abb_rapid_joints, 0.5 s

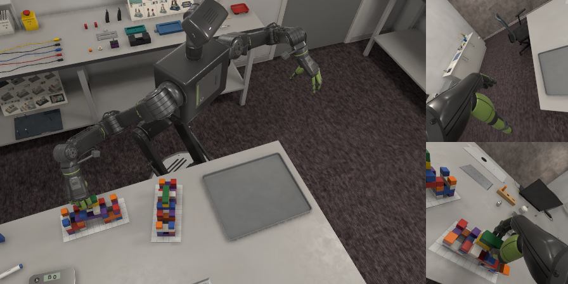R joints -44 9 99 109 73 -88 -40, -28 -595 173, 0 0 -100, 86 -51 0, 23, tips 15 28 124, 24 66 125, 6 66 126, -10 40 66, -22 39 60. L joints 19 72 12 134 73 -98 38, 366 344 367, 0 0 -100, -100 0 0, 96, tips 15 12 123, 21 -106 124, 4 -106 125, -13 -107 122, -28 -104 102. Torso joints 445. Base. Camera 700 -839 1469, -33 49 -81, 79 61 6
T_ROB_R: MoveAbsJ [-43.9,9.3,98.6,108.7,73.3,-88.0,-39.5], vmax, fine, tool0;
T_ROB_R: g_MoveTo 23.3;
T_ROB_R: Set_thumb [14.6,27.5,124.4];
T_ROB_R: Set_index [23.9,65.9,125.3];
T_ROB_R: Set_middle [6.2,65.7,125.6];
T_ROB_R: Set_ring [-10.0,39.9,66.1];
T_ROB_R: Set_little [-21.6,38.7,59.6];
T_ROB_L: MoveAbsJ [19.5,71.7,12.4,133.6,73.3,-97.7,37.7], vmax, fine, tool0;
T_ROB_L: g_MoveTo 96.0;
T_ROB_L: Set_thumb [15.0,12.0,123.1];
T_ROB_L: Set_index [21.1,-105.6,124.2];
T_ROB_L: Set_middle [4.0,-106.2,125.3];
T_ROB_L: Set_ring [-12.6,-106.9,121.5];
T_ROB_L: Set_little [-28.2,-104.4,102.2];
Set_torso [444.9];
Set_base [0.0,0.0,0.0];

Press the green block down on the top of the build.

T_ROB_R: MoveAbsJ [-43.9,9.4,98.7,108.7,73.3,-88.1,-39.5], vmax, fine, tool0;
T_ROB_R: g_MoveTo 4.3;
T_ROB_R: Set_thumb [17.6,57.1,112.9];
T_ROB_R: Set_index [21.8,51.8,121.1];
T_ROB_R: Set_middle [5.3,51.0,119.1];
T_ROB_R: Set_ring [-10.0,40.4,63.6];
T_ROB_R: Set_little [-20.6,39.7,57.6];
